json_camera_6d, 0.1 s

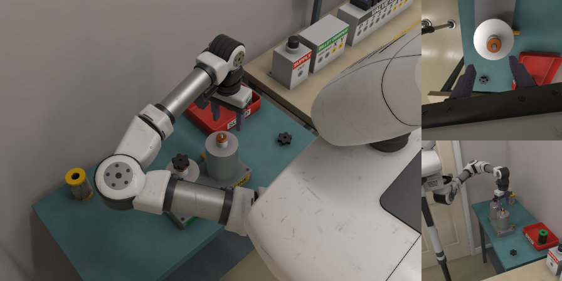R 44 -51 1133, 4 62 78, -84 -39 36, 58. Base. Camera 1091, -4 -63 -78
{"arm": {"position": [0.044, -0.051, 1.133], "rotation": [-0.533, 0.675, -0.510, -0.845, -0.394, 0.362], "gripper": 0.058}, "base": [0.000, 0.000, 0.000]}

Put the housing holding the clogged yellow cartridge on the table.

{"arm": {"position": [0.029, -0.026, 1.148], "rotation": [-0.669, 0.596, -0.445, -0.742, -0.502, 0.444], "gripper": 0.058}, "base": [0.000, 0.000, 0.000]}
